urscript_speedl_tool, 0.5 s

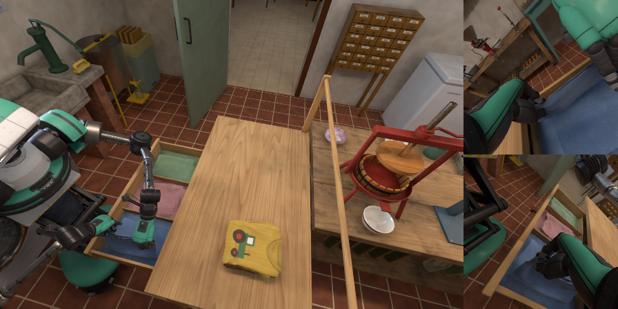R -485 921 330, -2 100 -7, 21 7 97, 0, tips 13 40 124, 23 50 126, 4 54 125, -13 48 122, -28 90 109. L -317 927 294, -1 100 -7, 22 7 97, 0, tips 15 -38 125, 24 -49 125, 5 -49 126, -12 -47 122, -27 -49 110. Base. Camera 1732, 4 76 64, 100 -5 0

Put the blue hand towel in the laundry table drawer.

speedl(in_tool([0.000, 0.094, 0.047, 0.26, 0.00, 0.00]), a=5) # right
rq_move(255) # right
set_thumb([0.000, 0.000, 0.000]) # right
set_index([0.000, 0.000, 0.000]) # right
set_middle([0.000, 0.000, 0.000]) # right
set_ring([0.000, 0.000, 0.000]) # right
set_little([0.000, 0.000, 0.000]) # right
speedl(in_tool([0.000, 0.093, 0.047, 0.27, 0.00, -0.01]), a=5) # left
rq_move(255) # left
set_thumb([0.000, 0.000, 0.000]) # left
set_index([0.000, 0.000, 0.000]) # left
set_middle([0.000, 0.000, 0.000]) # left
set_ring([0.000, 0.000, 0.000]) # left
set_little([0.000, 0.000, 0.000]) # left
set_base([0.000, 0.000, 0.000])
